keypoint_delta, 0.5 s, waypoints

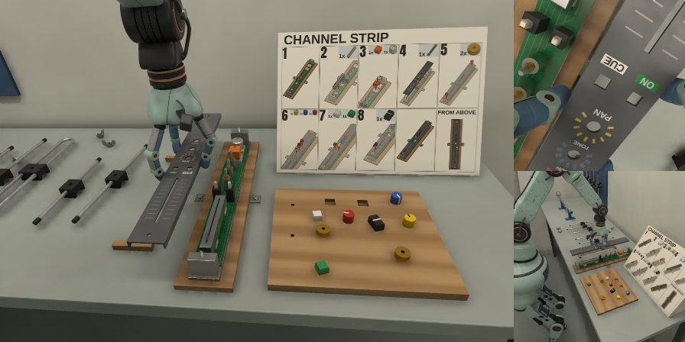R -150 327 531, 2 100 0, -100 2 10, 81, tips 0 -34 150, 46 31 147, -46 31 147. Base. Camera 404, -3 56 83, 100 5 0

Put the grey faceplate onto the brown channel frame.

R559499494485501502515501499t500512497i499494500m501493500
